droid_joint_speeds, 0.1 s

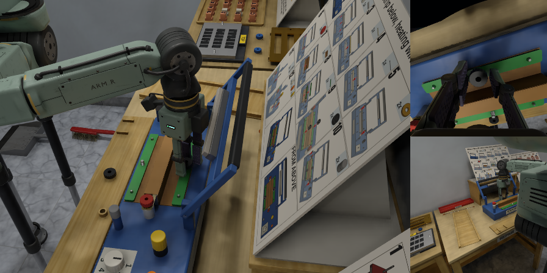R joints 82 101 -80 105 103 -97 44, 647 -227 85, -1 0 -100, -32 -95 1, 34. Torso joints 589. Base. Camera 793 -822 660, -13 76 -64, 99 14 -4

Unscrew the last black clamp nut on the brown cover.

[0.01, 0.12, -0.16, 0.02, 0.09, 0.17, 1.79, 0.72, 0.029, 0.000, 0.000, 0.00]
